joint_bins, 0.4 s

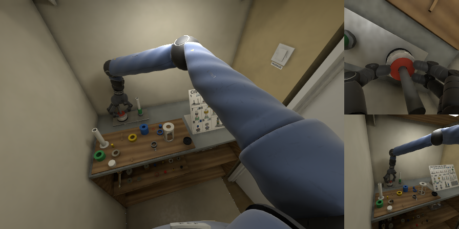R joints 95 -3 -115 62 -61 21 41, 880 214 878, -4 17 -98, -48 86 17, 44, tips 0 -34 159, 15 33 161, -15 32 160. Torso joints 723. Camera 139 -17 1542, 70 -14 -70, -19 -98 0

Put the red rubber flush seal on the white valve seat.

129 129 129 129 127 128 130 75 128 123 129 128 132 129 128 134 130 128
